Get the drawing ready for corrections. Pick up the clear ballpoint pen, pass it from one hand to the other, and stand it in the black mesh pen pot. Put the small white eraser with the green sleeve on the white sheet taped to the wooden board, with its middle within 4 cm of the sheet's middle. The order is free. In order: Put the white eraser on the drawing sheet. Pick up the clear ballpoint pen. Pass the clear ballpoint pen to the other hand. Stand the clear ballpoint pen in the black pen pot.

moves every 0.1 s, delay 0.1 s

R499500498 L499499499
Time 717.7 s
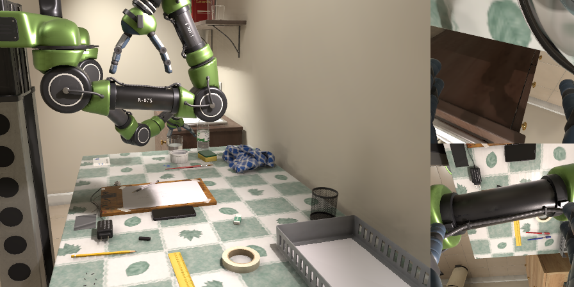C515 R447515504500600500597500525126t500425646i512574647m488574647e490541517 L454624735524588542407533482126t500575645i512426647m488426647e410596647

R499498499 L499497499
R499493499e500495500 L499492499e501492500
R499486499e500487500 L500484499e501485500
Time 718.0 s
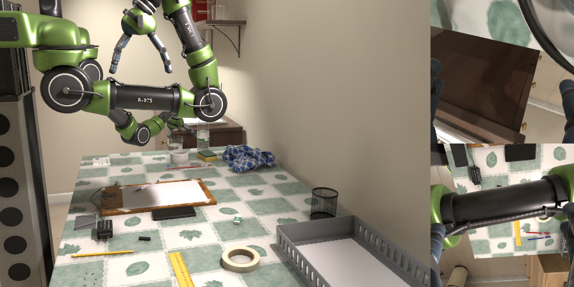C515 R447515504500600500597500525126t500425646i512574647m488574647e490541517 L453624735524588542407533482126t500575645i512426647m488426647e410596647

R499478498e500480499 L500476499e501477501
R499472498e500474500 L499470499e502474501
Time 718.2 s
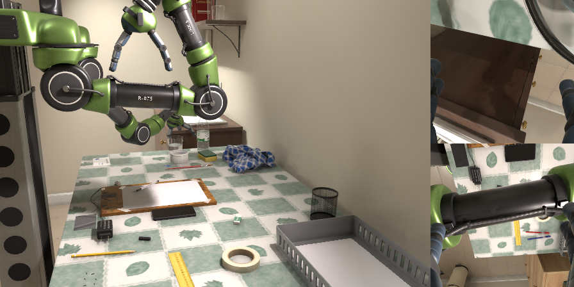C515 R447513504500600500597500525126t500425646i512574647m488574647e490538517 L454622735524588542407533482126t500575645i512426647m488426647e410594647

R499469498e501470500 L499467499e502472502
R499471498e500472500 L499470499e501473501
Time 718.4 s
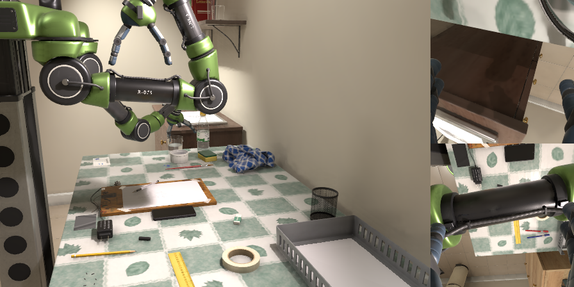C515 R447508504500600500597500525126t500425646i512574647m488574647e490534517 L454617735524588542407533482126t500575645i512426647m488426647e410589647

R499473499e500475500 L499473499e501474500
R499475499e500476500 L499474499e501474500
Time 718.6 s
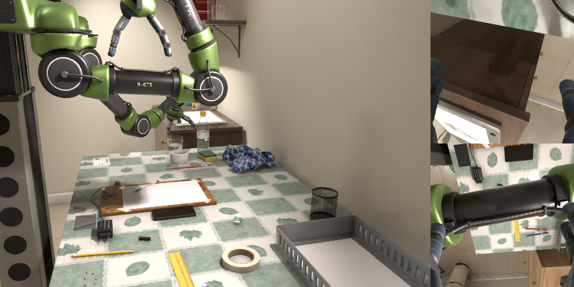C515 R447503504500600500597500525126t500425646i512574647m488574647e490528517 L454611735524588542407533482126t500575645i512426647m488426647e410585648

R499475499e500476500 L499474499e501474500
R499475498e500476500 L499473499e501474500
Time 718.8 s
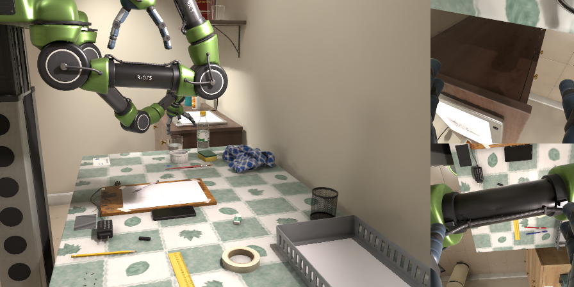C515 R447498504500600500597500525126t500425646i512574647m488574647e490524517 L453607735524588542407533482126t500575645i512426647m488426647e410580648

R499475498e500477500 L499474498e501474500
R499474498e500476500 L500473498e501474500
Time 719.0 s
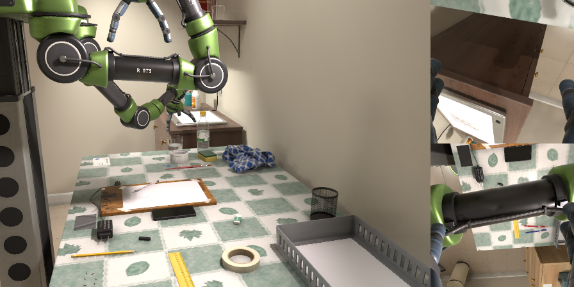C515 R447494504500600500597500525126t500425646i512574647m488574647e490519517 L453603735524588542407533482126t500575645i512426647m488426647e410576648

R499476498e500477500 L500475498e501474500
R499476498e500477500 L500475499e501474500
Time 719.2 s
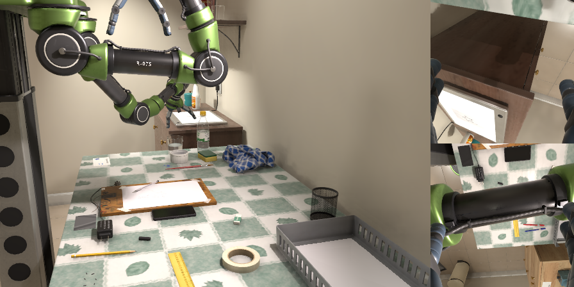C515 R447490504500600500597500525126t500425646i512574647m488574647e490515517 L453598735524588542407533482126t500575645i512426647m488426647e410571648

R499475498e500477500 L499474499e501474500
R499477499e500478500 L499476499e500474500
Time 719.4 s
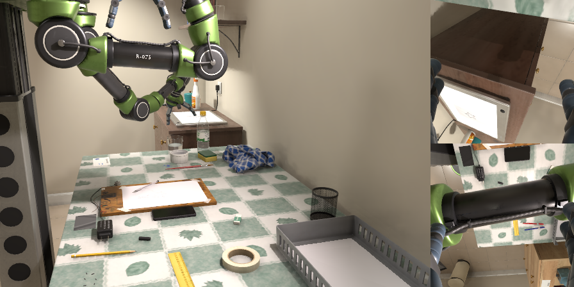C515 R447484504500600500597500525126t500425646i512574647m488574647e490508517 L454593735524588542407533482126t500575645i512426647m488426647e410565648

R499482499e499484500 L499481499e500476499
R499490498 L499489499
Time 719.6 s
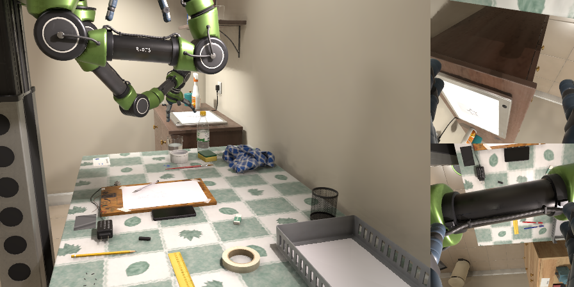C515 R447481504500600500597500525126t500425646i512574647m488574647e490506517 L454589735524588542407533482126t500575645i512426647m488426647e410562648

hold
R499499498
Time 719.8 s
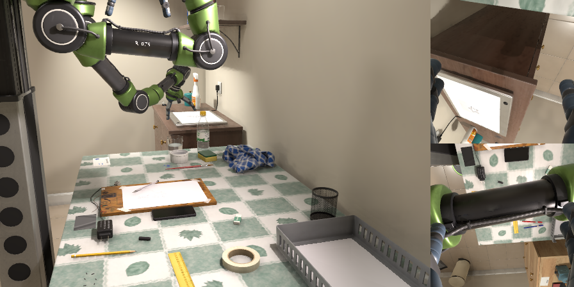C515 R447479504500600500597500525126t500425646i512574647m488574647e490504517 L454587735524588542407533482126t500575645i512426647m488426647e410559647

hold
hold
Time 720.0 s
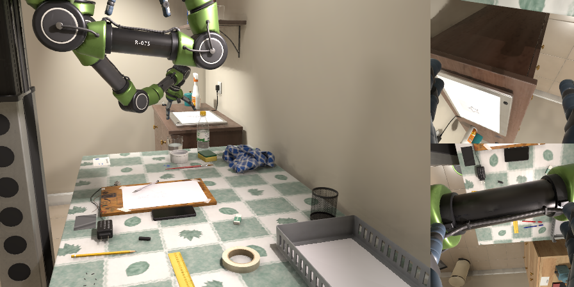C515 R447479504500600500597500525126t500425646i512574647m488574647e490504517 L453587735524588542407533482126t500575645i512426647m488426647e410559647

hold
hold
hold
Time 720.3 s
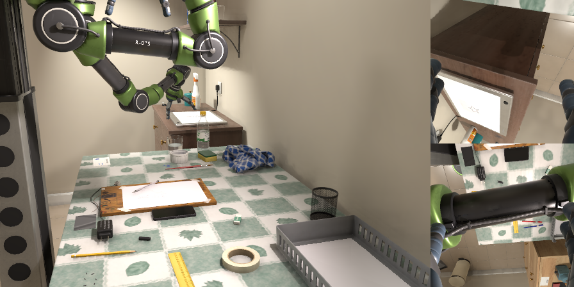C515 R447478504500600500597500525126t500425646i512574647m488574647e490504517 L454587735524588542407533482126t500575645i512426647m488426647e410559647

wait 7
R499502499501501501500t500506500i500494500m500494500 L499500497501499499500t500493500i500507500m500507500
R499505500502503503500t500512500i500488500m500488500 L499501495502497497500t500488500i500512500m500512500
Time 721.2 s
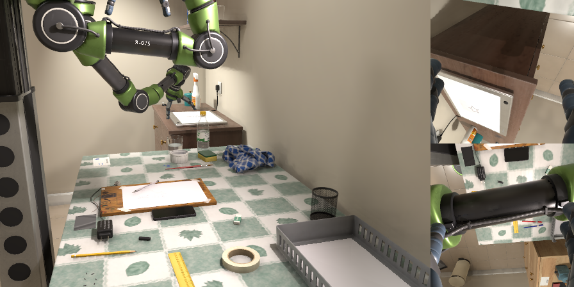C515 R447478504500600500597500525126t500425646i512573647m488573647e490504517 L454587735524588542407533482126t500575646i512426647m488426647e410559647

R499512501503507506500t500511500i500489500m500489500 L498504490503494494500t500489500i500511500m500511500
R499518501505510509500t500511499i500490499m500490499 L498507486504491492500t500489500i500511500m500511500
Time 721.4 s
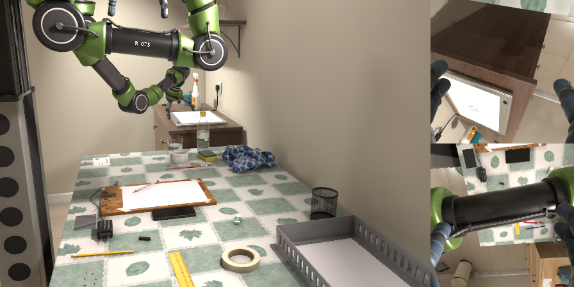C515 R447480505498600501597502523113t500434646i512564647m488564647e490505516 L454588735525587543409536481113t500566646i512436647m488436647e409560646

R499524501506513511500t500511499i500489499m500489499 L497510483506488490500t500489500i500511500m500511500
R499527502508514513500t500511500i500489500m500489500 L498511481507486488500t500489500i500511500m500511500
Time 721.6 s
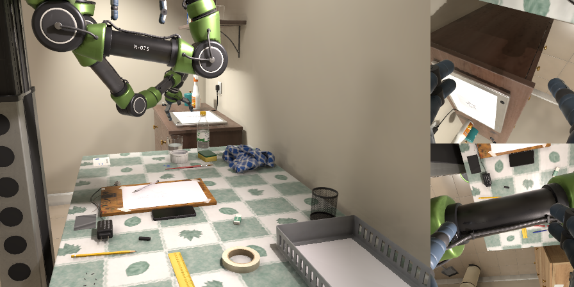C515 R447483505492600504598507517101t500440646i512558647m488558647e490510513 L453589732526584547412541476101t500560646i512441647m488441647e408562644

R499529503508515514500t500512500i500488500m500488500 L497511478507485486500t500489500i500511500m500511500
R499529504508516514500t500503500i500498500m500498500 L497511477506485486500t500489498i500511497m500511497
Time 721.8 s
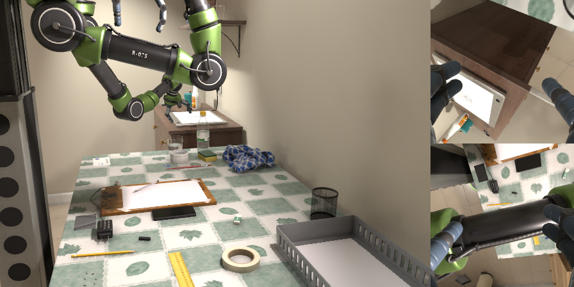C515 R447488506485598510599514509087t500447645i512551647m488551647e490517507 L453591729528580553417548471087t500553646i512448647m488448647e405566640

R499528505508516514500t500511500i500492500m500492500 L496509475506485486500t500489493i500511492m500511492
R500526506509517513500t500505500i500495500m500495500 L496508474505485486500t500488487i500513486m500513486
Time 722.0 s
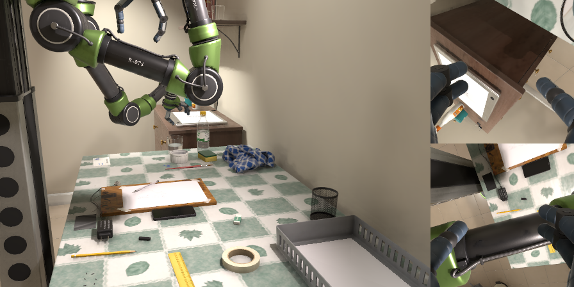C515 R447493507477596516597523500080t500451645i512548647m488548647e487526501 L453593725530575559425556465072t500546645i512456645m488456645e402570634

R501524507510517512500t500505500 L496506472504484486500t500488486i500512487m500512487
R503522508510518511500t500507500i500495500m500495500 L495506470504484486500t500489491i500511492m500511492
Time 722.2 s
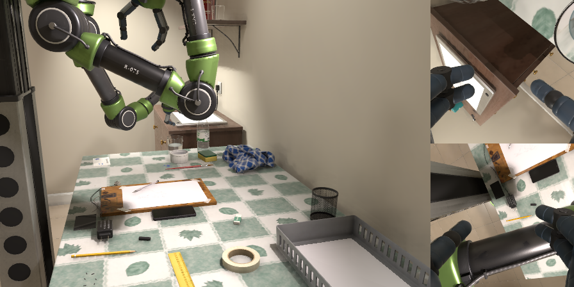C515 R447498509472593524595531491070t500456646i512544647m488544647e484535495 L452595721530571564434564461055t500537636i512465636m488465636e399574629

R504521509509518511500t500515498i500489499m500489499 L495505469503484485500t500489496i500510497m500510497
R506521509509519510500t500499500i500499500m500499500 L495504468502484485500t500490498i500506499m500506499
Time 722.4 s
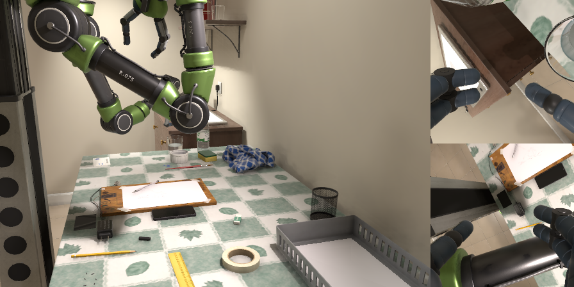C515 R447502511469589533591538483064t500460646i512541647m488541647e480543490 L451595716529567569444570456042t500531631i512471631m488471631e396577624

R507520509509519510500 L495503467501484485500t500494499i500506499m500506499
R509520508509519509500 L495503466501485486500t500498499i500502499m500502499
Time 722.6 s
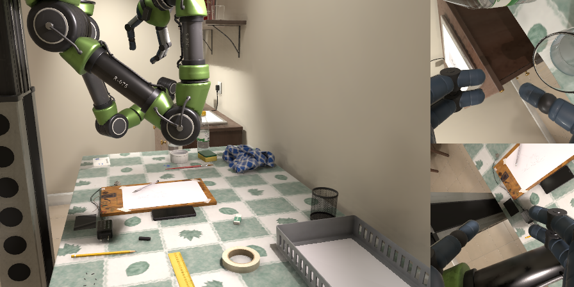C515 R448505513467585541586545475058t500463645i512538646m488538646e475550486 L450596710528563572455575452032t500524630i512476631m488476631e393579618

R512519508508519509500 L495503465500485486500t500494497i500506498m500506498
R514519509508520508500 L495503464499485486500t500498499i500501500m500501500
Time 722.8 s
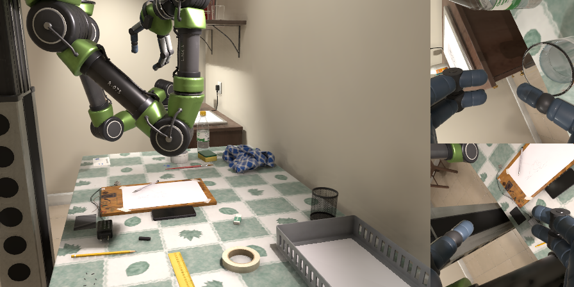C515 R450509514467581549580551468066t500458646i512541647m488541647e469556483 L450597704526561575466579448029t500523629i512478630m488478630e389581612

R516518509507521508500i500501500m500501500 L495503462498484485500t500493497i500505498m500505498
R518519509507521507500 L494503461497484485500t500500501i500501500m500501500
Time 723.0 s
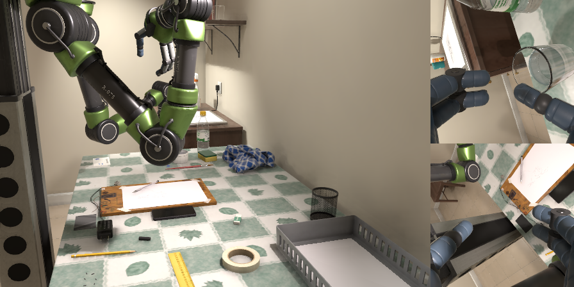C515 R453512516470577557573557462067t500457646i512541647m488541647e463561481 L449597698524559577478581445024t500520628i512480630m488480630e386583607

R520520508506521507500 L494503460496484485500t500496499i500504499m500504499
R522522507505521506500 L494503460495485486500t500503503i500499502m500499502
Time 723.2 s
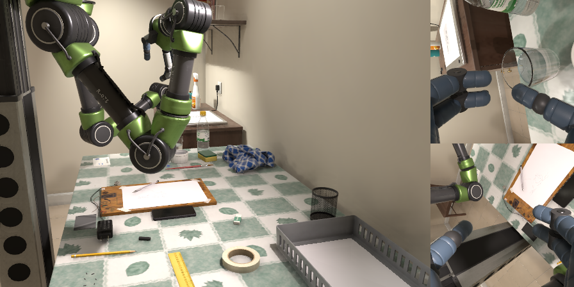C515 R457515518474573563564562455067t500457646i512542647m488542647e457566479 L448598691522558578492581442020t500518628i512481629m488481629e382584602

R524524505504521506500 L494503459494485486500t500503502
R527525504503522506500 L494504458493485487500i500498501m500498501
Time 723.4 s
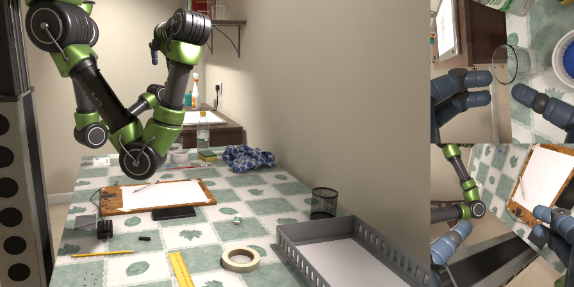C515 R461519519479570568556566449067t500457646i512542647m488542647e450570479 L447598684520559578504579439020t500519629i512482630m488482630e377584598

R529527502502522507500 L494504457492485487500
R531529501501522507500 L494504456491486487500
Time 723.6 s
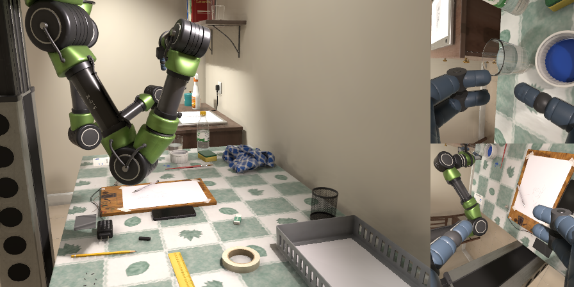C515 R466524520485568572546569444067t500457646i512542647m488542647e444574478 L446599676517561578516576437023t500521630i512481631m488481631e373584594

R533533500499522507500 L494505455490486487500
R534537499498522506500 L494506454489486488500
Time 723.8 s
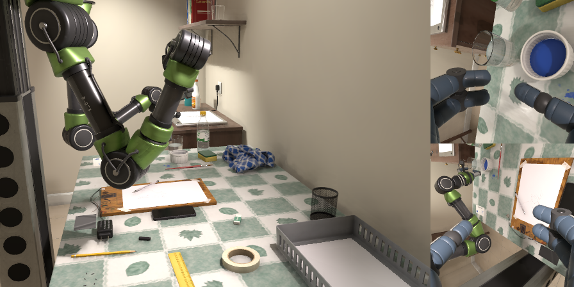C515 R472529520492567574535571439067t500457646i512542647m488542647e439576479 L445600669515564576528571435024t500521630i512480630m488480630e369584590

R535542498496522506500 L494506454488486489500
R536546497494521507500 L494506453487487490500
